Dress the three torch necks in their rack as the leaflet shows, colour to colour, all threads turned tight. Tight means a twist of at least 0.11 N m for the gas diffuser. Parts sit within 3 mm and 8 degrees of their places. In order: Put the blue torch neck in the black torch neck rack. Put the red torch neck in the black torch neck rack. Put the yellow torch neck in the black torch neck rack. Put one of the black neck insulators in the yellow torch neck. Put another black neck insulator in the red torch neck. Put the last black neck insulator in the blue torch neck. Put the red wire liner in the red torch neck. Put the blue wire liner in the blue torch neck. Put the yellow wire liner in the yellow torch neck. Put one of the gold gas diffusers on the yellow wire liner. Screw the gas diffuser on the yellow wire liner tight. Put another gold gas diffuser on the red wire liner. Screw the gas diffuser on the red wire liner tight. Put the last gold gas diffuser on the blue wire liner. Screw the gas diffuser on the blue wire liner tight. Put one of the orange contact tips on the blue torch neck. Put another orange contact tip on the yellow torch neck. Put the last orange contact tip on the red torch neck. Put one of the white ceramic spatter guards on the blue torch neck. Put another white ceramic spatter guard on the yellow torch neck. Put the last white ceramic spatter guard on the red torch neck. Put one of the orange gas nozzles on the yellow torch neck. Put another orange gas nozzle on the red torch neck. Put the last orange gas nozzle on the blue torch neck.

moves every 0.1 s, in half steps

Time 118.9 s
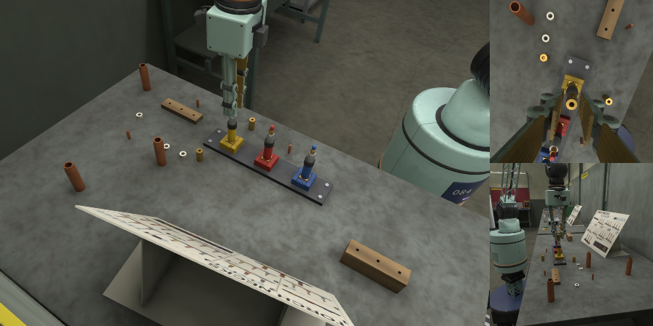C550 R501634410500600499530500595027e588469416

R500500500500416500500
R501500501501416501500
R500500500501416501500
R500500500500416500500
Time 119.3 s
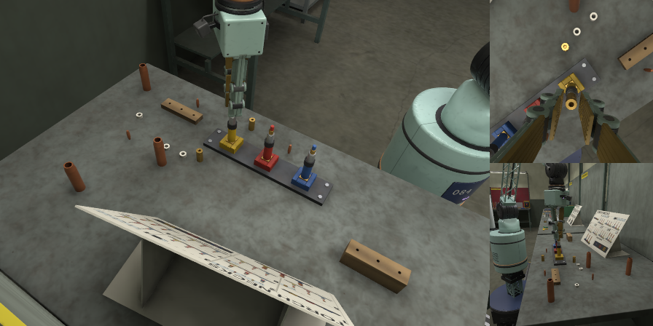C550 R501634410500600500470500596027e588469416

R500500500500416500500
R500500500500416500500
R501498499500416500500
R500498500500416500500
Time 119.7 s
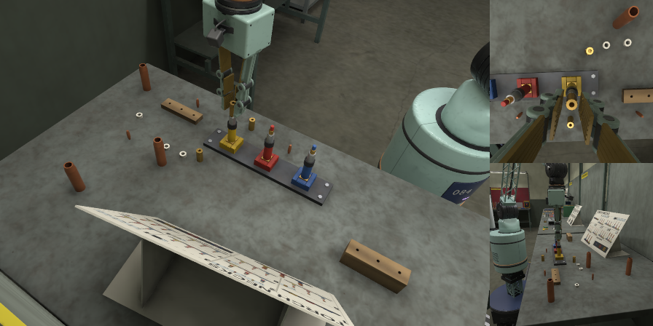C550 R501634410500600500421500562027e588469416

R500498500500416500500
R500500500500416500500
R500502500500416500500
R500500500500416500500
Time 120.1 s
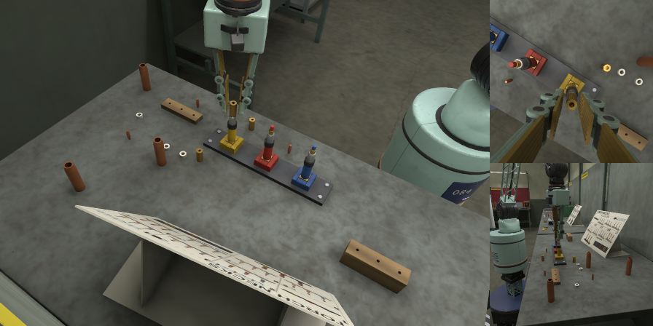C550 R502634410500600500400500506027e588469416

R499500501500416500500
R500500500500416500500
R500502500500416500500
R501500499500416500500
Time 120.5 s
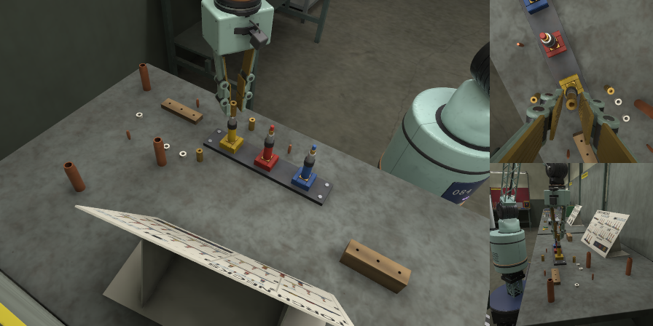C550 R502634410500600500415500448027e587469416

R500500500500416500500
R500500500499416501500
R500500500499416501500
R501498501500416500500
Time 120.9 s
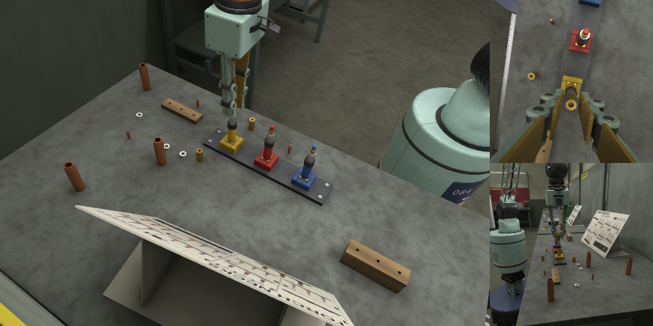C550 R502634410500600499460499408027e588469416

R503498500500434500473
R500500500500468500500
hold
hold
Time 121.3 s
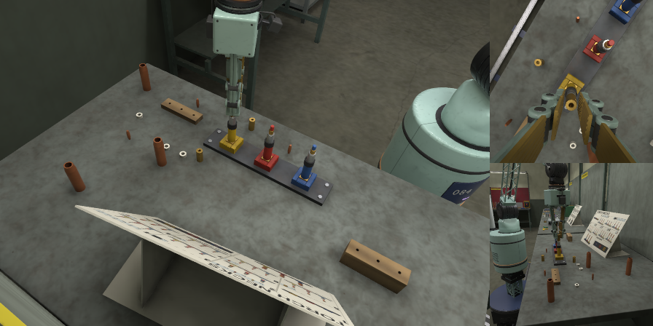C550 R502634410500600500488500401018e588469416

R500500500500500500500
hold
R500500500500518500500
R500500500500552500500
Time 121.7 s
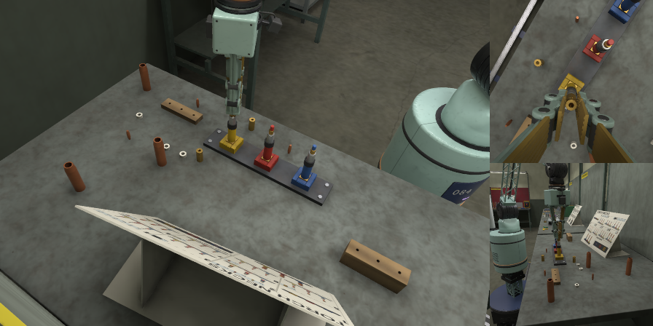C550 R502634410500600500488500401016e588469416

R500500500500578500500
R500502500500586500500
R500502500500586500500
R500502500500586500500
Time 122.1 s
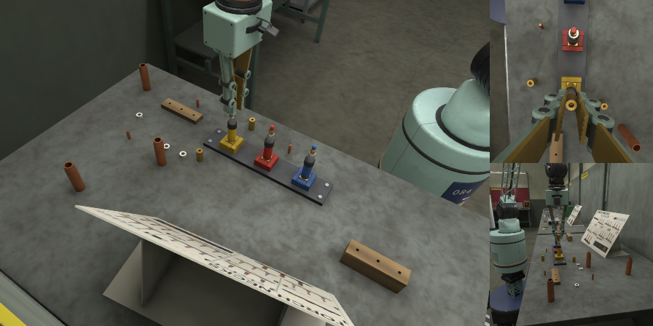C550 R502634409500600499432499426016e588469416

R500502500500586500500
R501502501501586499500
R501502501501586499500
R501502501501586499500
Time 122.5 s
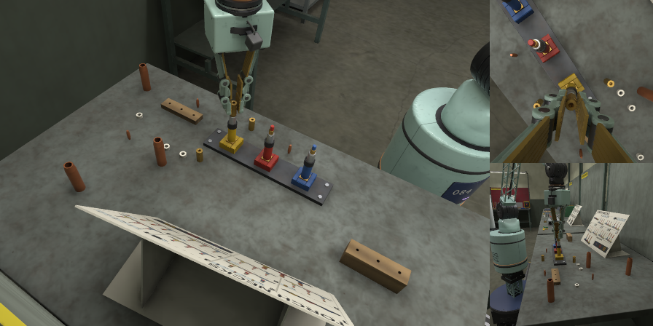C550 R502634410500600500402500479016e588469416

R500502500500586500500
R500502500500586500500
R500502500500588500500
R499502499500588500500
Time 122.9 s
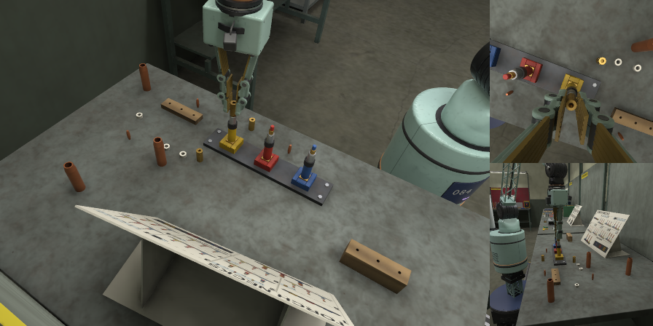C550 R501634410499600500409500540016e588469416

R500502500500586500500
R500502500500586500500
R500502500500586500500
R499502501500586500500
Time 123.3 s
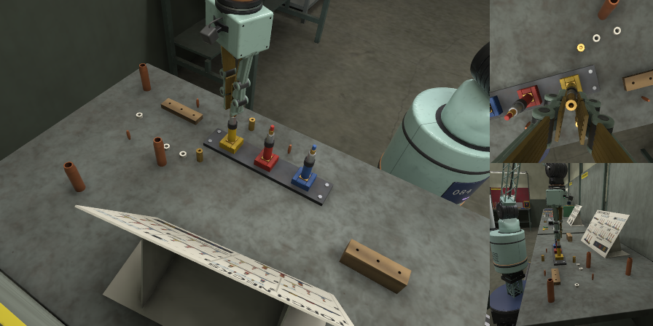C550 R501634410500600500449500586016e588469416

R499502501500586500500
R500502500500586500500
R500502500500586500500
R500502500500586500500
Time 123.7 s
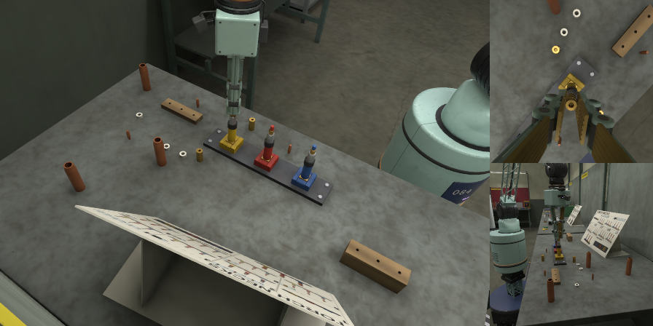C550 R501634410500600500509500600016e588469416

R500502500500588500500
R500502500500588500500
R500502500500586500500
R500502500500586500500
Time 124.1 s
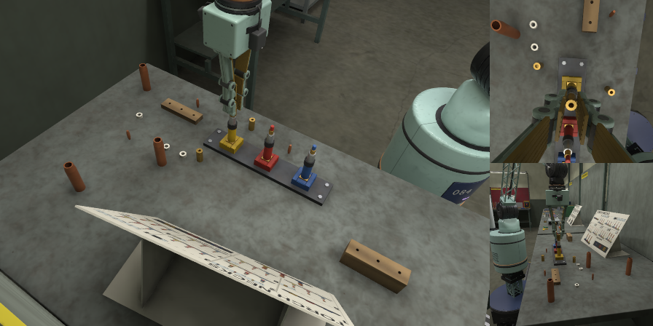C550 R501634410500600500565500576016e588469416

R501502499500586500500
R501502499500586500500
R500502500500586500500
R500502500499586499500
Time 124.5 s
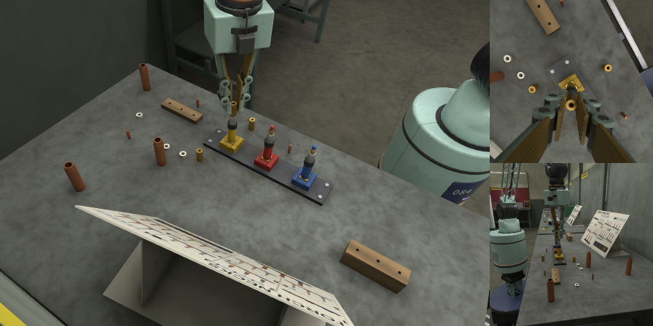C550 R502634410500600500597500523016e588469416

R500502500499586499500
R501502499500586500500
R501502499500586500500
R500502497500586500500
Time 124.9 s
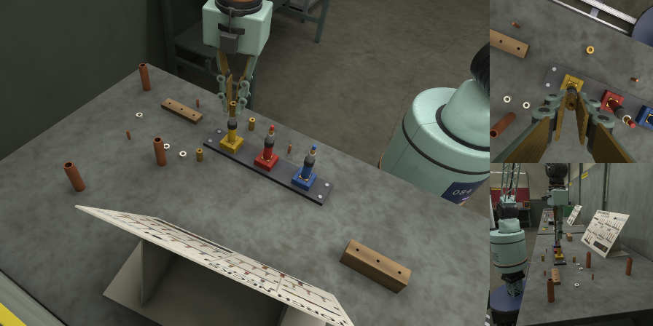C550 R502634410500600500593500462016e588469416

R500502497499586499500
R500502497500588500500
R501502499500588500500
R500502500500586500500
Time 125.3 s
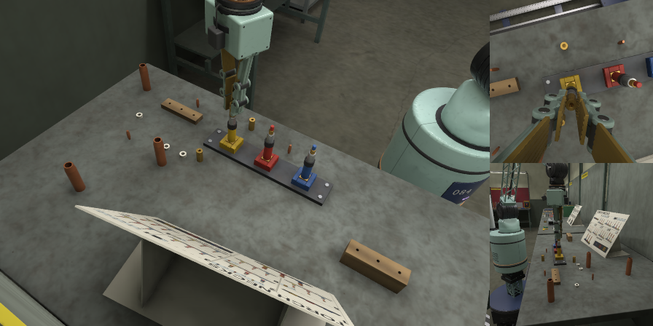C550 R502634410500600500553500415016e588469415

R500502500499566499500
R500502500499534499500
hold
hold
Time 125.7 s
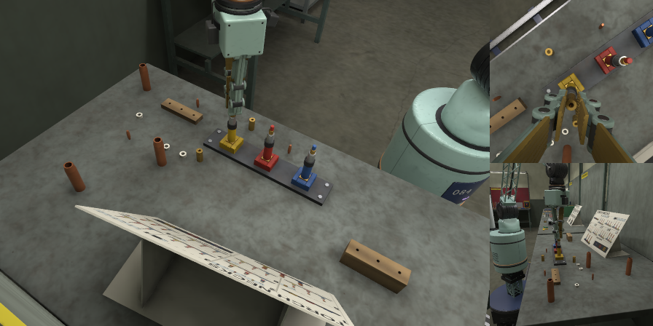C550 R502635410500600500525500403016e588469416

R500502500500500500514
R500502500500500500510
hold
hold
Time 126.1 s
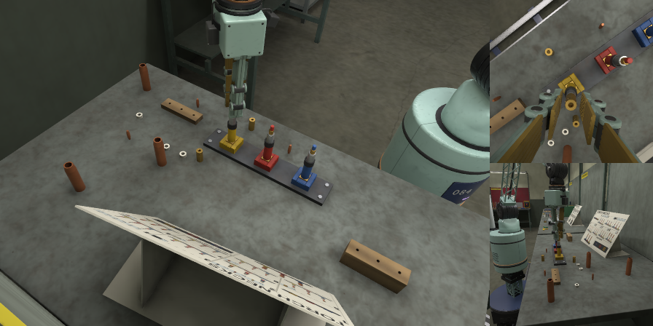C550 R502635410500600500525500403030e587469416

R500500500500494500500
R500500500500466500500
R500500500500436500500
R500498500500418500500
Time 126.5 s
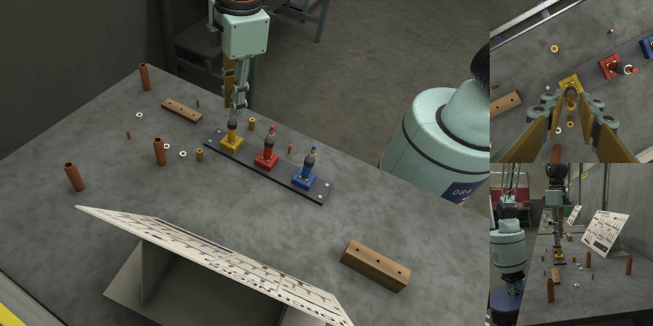C550 R502635410500600500546500411027e587469416

R500498500500414500500
R500498500500414500500
R500500500500416500500
R500500500500416500500
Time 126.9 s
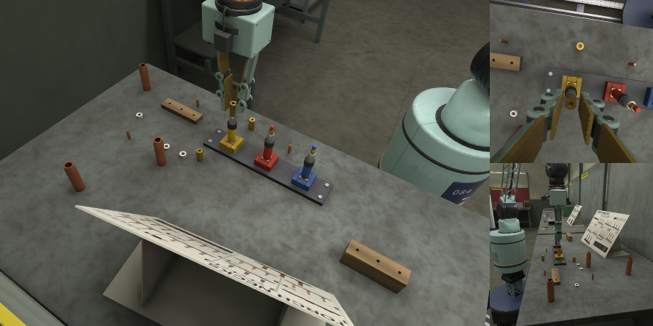C550 R502635410500600500589500454027e588469416

R500500500500416500500
R500500500500416500500
R500500500500416500500
R500500500500416500500
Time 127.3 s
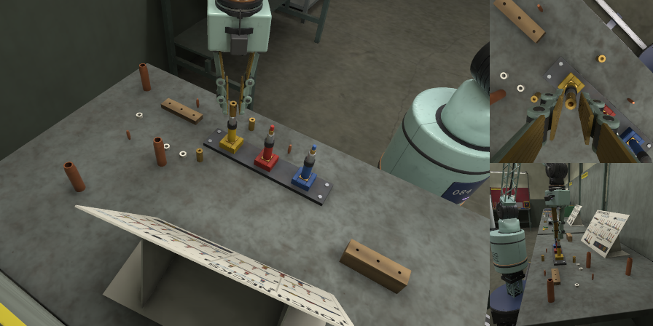C550 R502635410500600500599500513027e588469416

R500500500500416500500
R500500500500416500500
R500500500500416500500
R500500500500416500500
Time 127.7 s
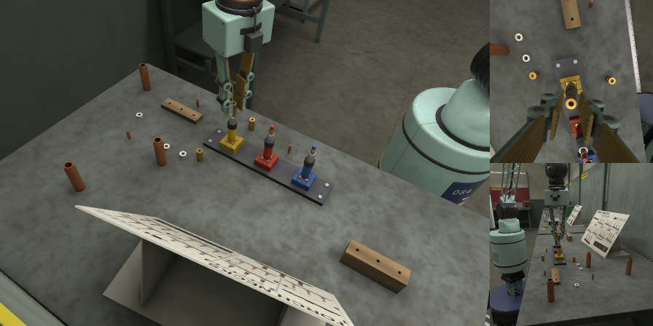C550 R502635410500600500574500567027e588469416

R500500500500416500500
R500500500500416500500
R499500499500416500500
R499500499500416500500
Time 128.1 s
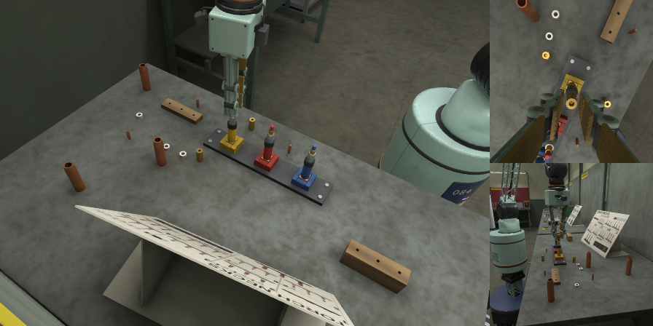C550 R501634410500600500523500597027e588469416

R500500500500416500500
R499500501500416500500
R499500501500416500500
R500502500500416500500
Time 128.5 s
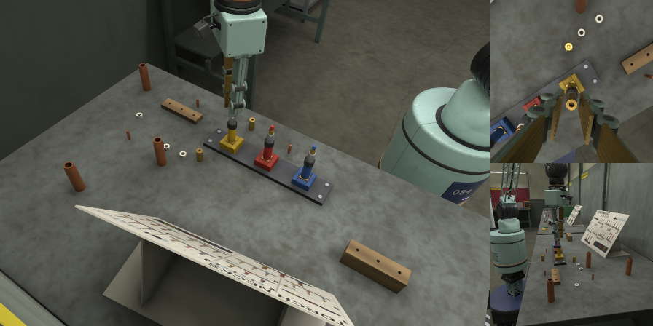C550 R501634410500600500463501593027e588469416

R501502501501416501500
R500500500501416501500
R500498500500416500500
R500500500500416500500
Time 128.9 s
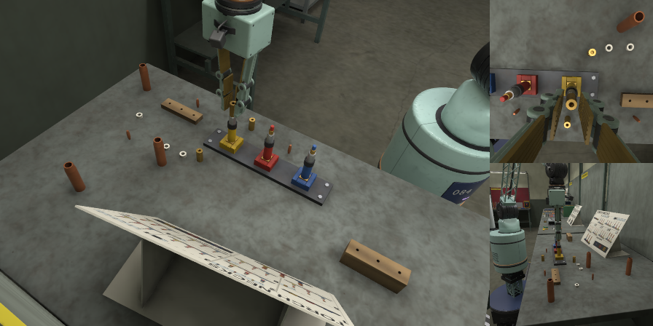C550 R501634410500600500417500555027e588469416

R500502500500416500500
R501502499500416500500
R500500500500416500500
R500500500500416500500
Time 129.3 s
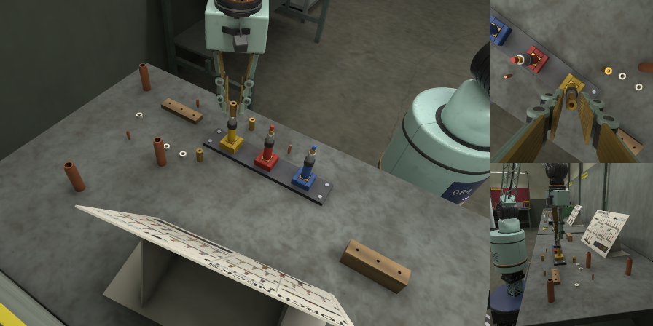C550 R501635410500600500400500498027e587469416

R500500500500416500500
R500500500500416500500
R500500500500416500500
R500500500500416500500
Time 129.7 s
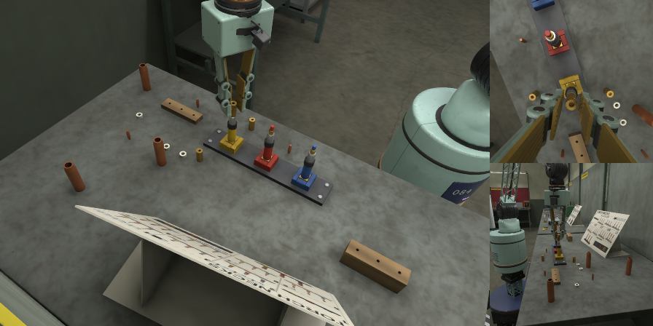C550 R502635410500600500419500441027e587469416

R500500500500416500500
R500500500500416500500
R500500500499418501500
R500500500499422501473
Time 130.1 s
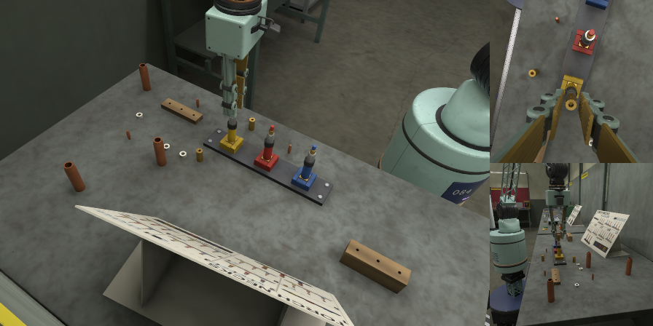C550 R502635409500600500467500406027e587469416

R500498500500450500500
R500500500500480500500
R500500500
hold
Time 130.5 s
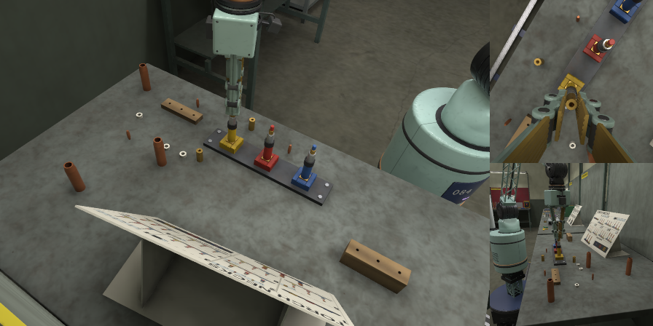C550 R502635410500600499489499401017e588469416

hold
R500500500500506500500
R500502500500536500500
R501502499500566500500
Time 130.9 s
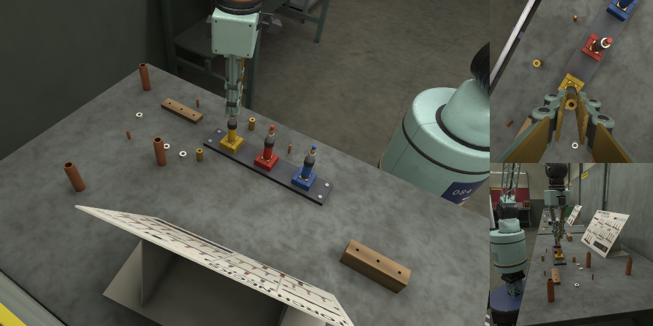C550 R502635410500600499479499402016e588469416

R501502499500584500500
R501502499500588500500
R500502500500588500500
R500502500500586497500
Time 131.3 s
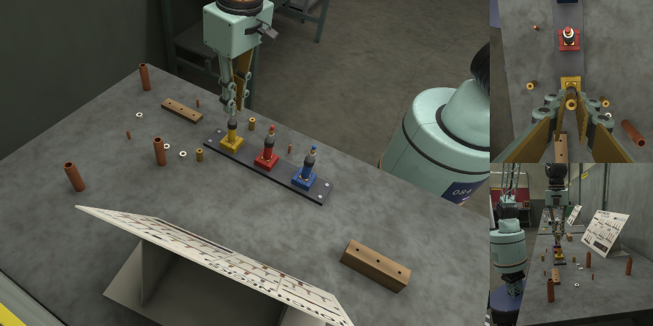C550 R502635409499600500427499432016e588469416

R500502500500586497500
R501502499500586500500
R503502500500586500500
R501502499500586500500
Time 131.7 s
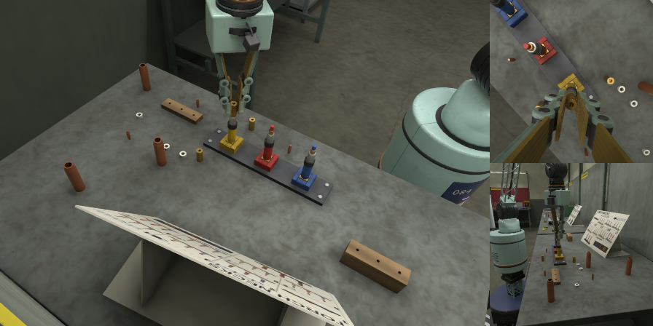C550 R502635409499600500401499487016e588469416

R500504500499588499500
R500504500500586497500
R500502500499586499500
R500502500499586499500
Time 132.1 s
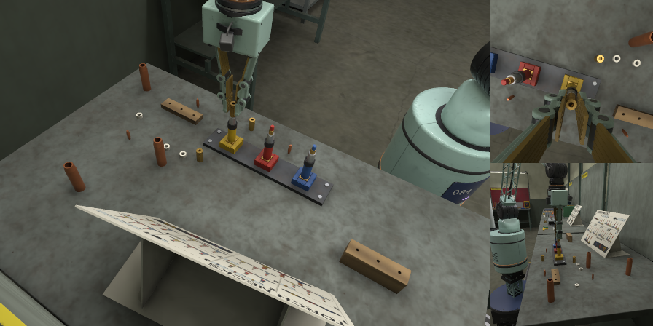C550 R501635410500600500412500547016e588469416

R500502500500586500500
R500502500500588497500
R500502500499588499500
R500504500500586500500
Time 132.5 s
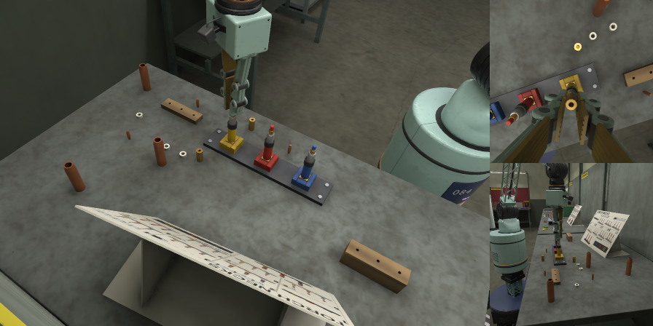C550 R501635410500600500456500590016e588469416

R501504499500586500500
R500504500500586500500
R500504500499586499500
R500504500499586499500
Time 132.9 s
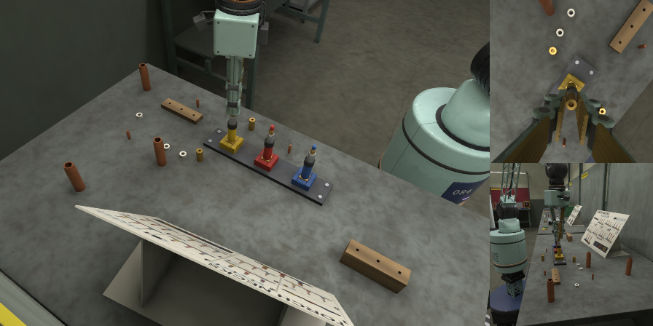C550 R501635410500600500517500599016e588469416

R500504497500586500500
R501502499500588500500
R500502500500586500500
R500502500499586499500
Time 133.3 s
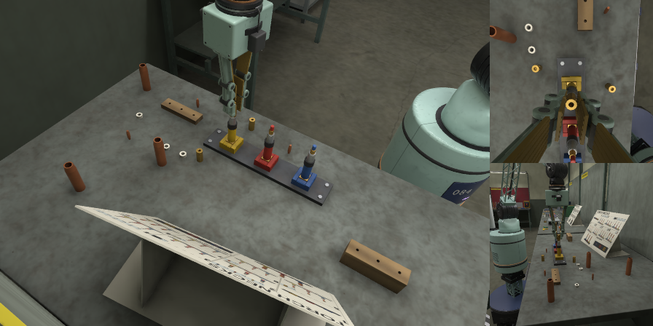C550 R501635410500600500571500570016e588469415

R500502500499586499500
R500502500500586500500
R500502500500586500500
R500500500500588500500
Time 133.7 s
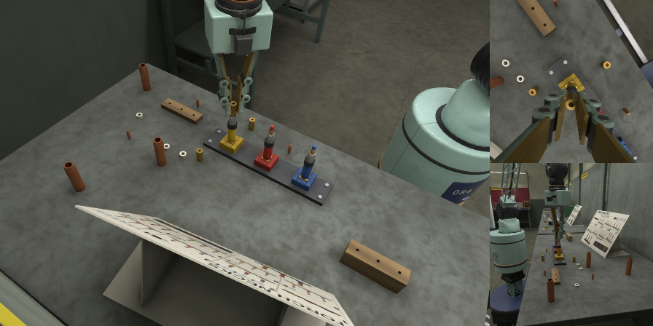C550 R502635410500600500599500516016e588469416

R500502500500588500500
R500502500500586500500
R500502500500586500500
R500500500500586500500
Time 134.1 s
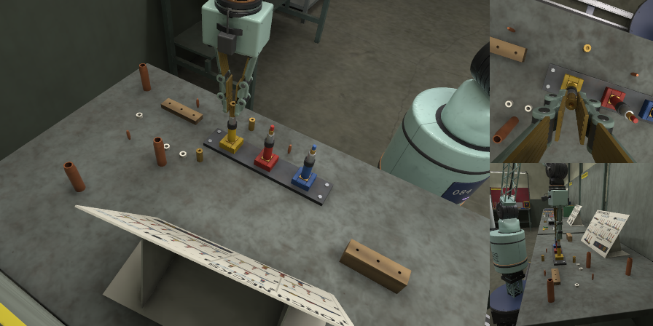C550 R502635410500600500589500455016e587469416

R500500500500586500500
R500500500500586500500
R501500499500586500500
R501500499500582500500
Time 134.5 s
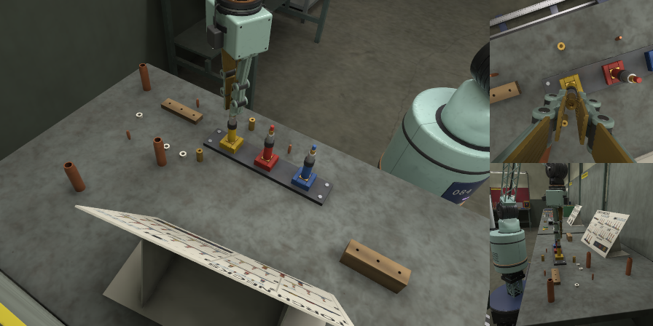C550 R502635410500600500547500412016e588469416

R501500499500552500500
R500500500499520499500
hold
hold
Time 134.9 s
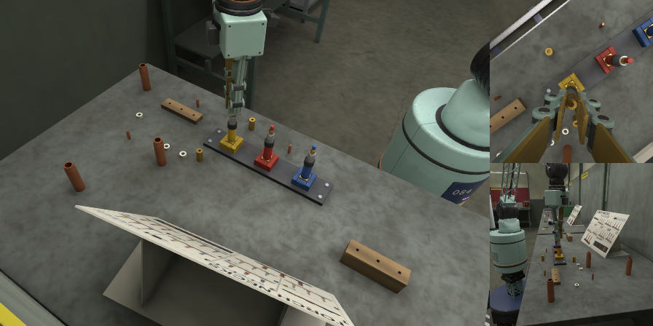C550 R502635410500600500525500403016e588469416

R500500500500500500515
R501500499500500500510
hold
R500500500
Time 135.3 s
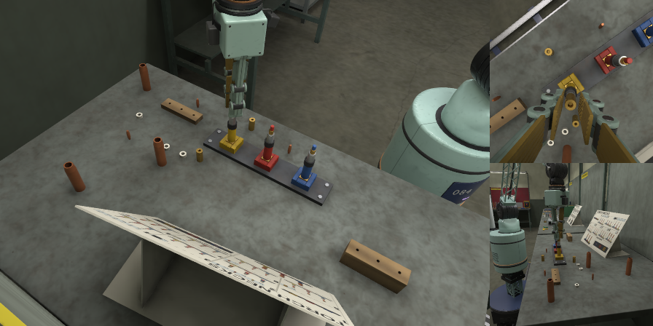C550 R502635410500600500525500403026e588469416

R499500501500494500500
R499500501500466500500
R500500500500434500500
R500500500500416500500
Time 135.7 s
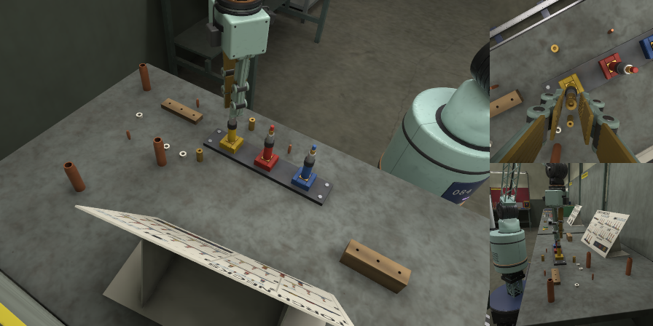C550 R502635410500600500546500411026e588469416

R500500500500414500500
R500500500500414500500
R500500500500414500500
R500498500500414500500
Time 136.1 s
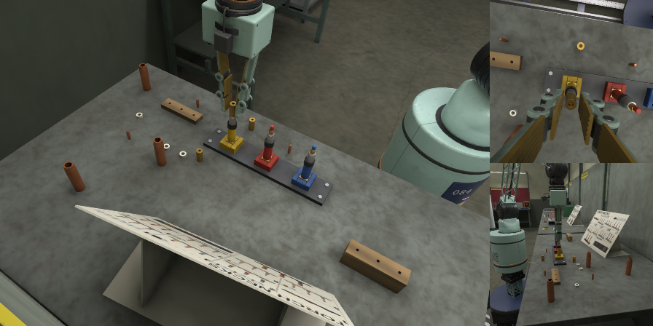C550 R502635410500600500589500455026e588469416

R500498500500414500500
R500500500500414500500
R499502501500414500500
R499502501500414500500
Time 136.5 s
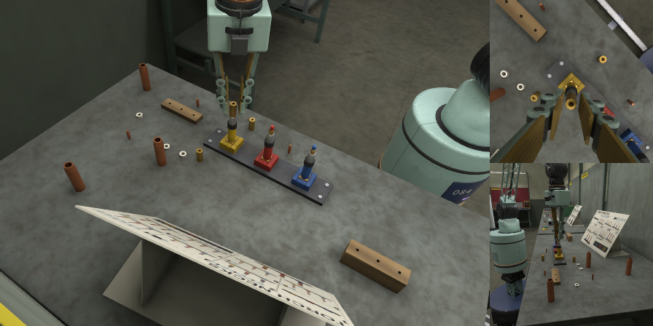C550 R502635410500600500599500515026e588469416

R500500500500414500500
R501500499500414500500
R500500500500414500500
R500500500500420500473
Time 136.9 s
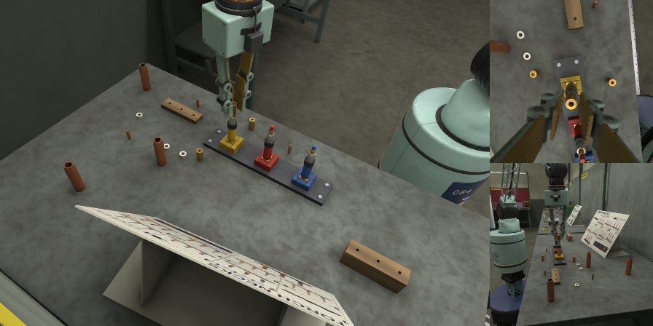C550 R501635410500600500571500570026e588469416

R500500500500448500500
hold
hold
hold
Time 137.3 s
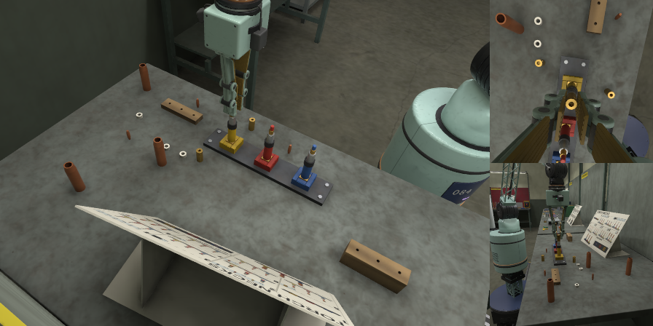C550 R501635410500600500553500585016e588469416

hold
R500500500500506500500
R500500500500532500500
R499502501500562500500
